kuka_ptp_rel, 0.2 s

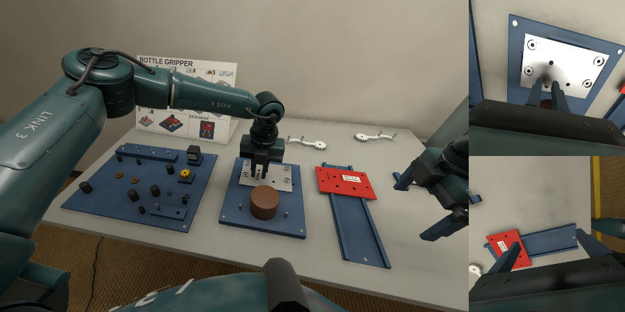R joints 102 69 -100 115 -85 90 -44, 400 -309 937, 0 0 -100, -100 0 0, 110. L joints 101 12 -112 82 -76 73 -114, 490 24 876, 0 0 -100, 2 -100 0, 19. Torso joints 344. Base. Head 12 42. Camera 111 17 1279, 73 15 -67, 21 -98 0

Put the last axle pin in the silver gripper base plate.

L: PTP_REL {A1 0.12, A2 0.01, A3 0.09, A4 0.00, A5 0.08, A6 0.14, A7 -0.01}
